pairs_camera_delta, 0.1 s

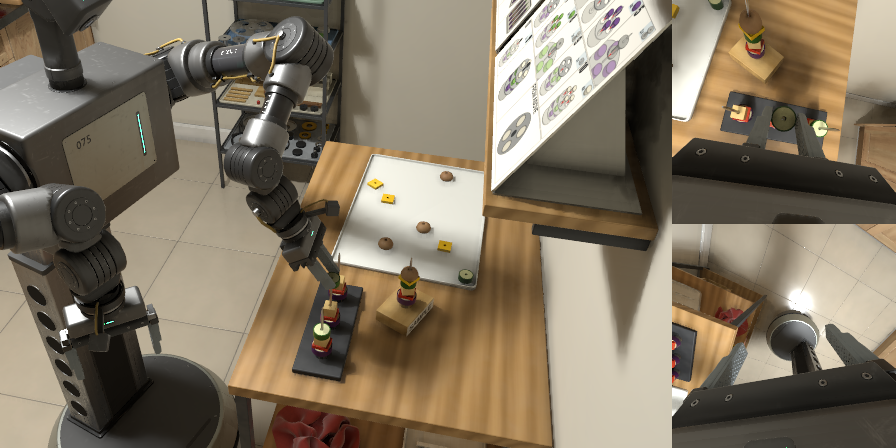R -346 212 1036, -3 77 63, -89 27 -36, 110. L -11 103 1290, 51 73 45, -20 61 -76, 33. Base. Camera 1053, 3 -77 -63

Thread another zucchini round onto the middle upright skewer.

R: position x=+0 y=+0 z=+0 | L: position x=-1 y=+21 z=+17 grip=-33 | base forward=+0 left=+0 turn_left=+0.0
